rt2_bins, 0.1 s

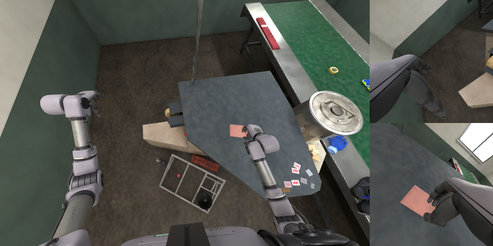R 400 -410 1064, 0 0 -100, 98 -20 0, 26, tips 15 26 124, 22 68 126, 5 67 125, -13 68 122, -32 68 110. L 592 425 1236, 0 0 -100, -100 0 0, 96, tips 15 12 123, 26 -105 124, 5 -106 125, -16 -106 122, -40 -102 103. Base. Camera 216 -5 1834, 36 -3 -93, -9 -100 0

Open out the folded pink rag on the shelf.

0 130 129 120 128 128 128 185 128 128 128 128 128 128 128 128 128 128 128 128 128 128 128 128 128 128 128 128 128 0 128 128 128 128 128 128 128 128 128 128 128 128 128 128 128 128 128 128
